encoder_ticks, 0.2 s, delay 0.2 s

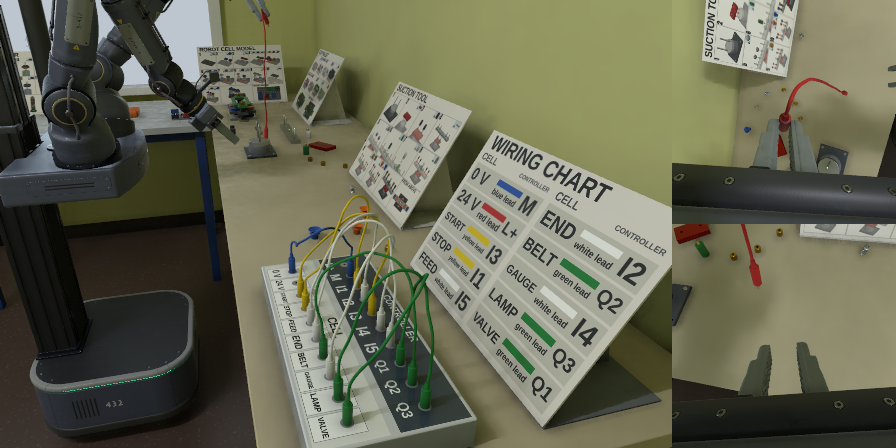R joints -7 20 1 140 29 -23 -45, 425 -144 923, 65 17 -74, 26 -97 0, 26. L joints -10 40 58 63 -61 84 -33, 540 -39 1225, 47 -20 -86, -88 -9 -46, 10. Torso joints 504. Base. Camera 380 -1473 1267, 22 88 -42, 97 -25 0
1965,2273,2055,3645,2373,1790,1536,26,1929,2503,2705,2762,1359,3001,1675,10,504,0,0,2048

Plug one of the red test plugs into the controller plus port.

1967,2275,2056,3646,2370,1789,1538,26,1874,2519,2694,2750,1330,3006,1709,0,505,0,0,2048
